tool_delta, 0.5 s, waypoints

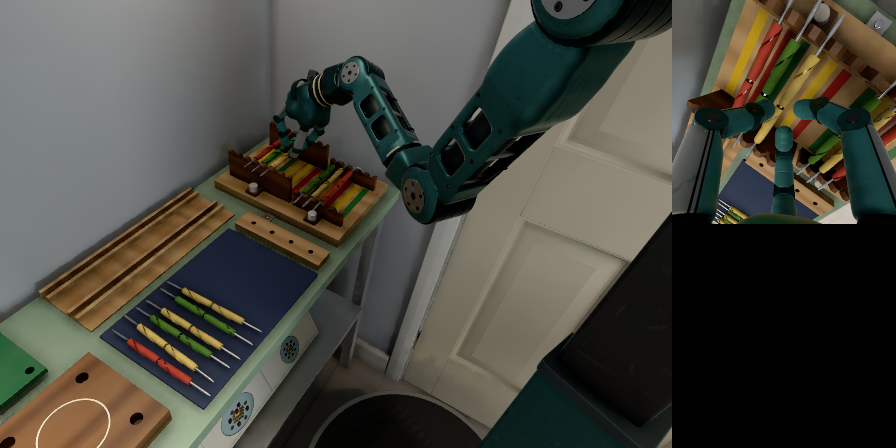R -38 546 836, -26 95 17, 83 31 -46, 22, tips 0 -19 152, 17 10 152, -17 10 152. Base. Camera 653, 7 67 74, 99 -10 0

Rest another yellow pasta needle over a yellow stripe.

R500497483500500500501t500499500i500500500m500500500 B500500500
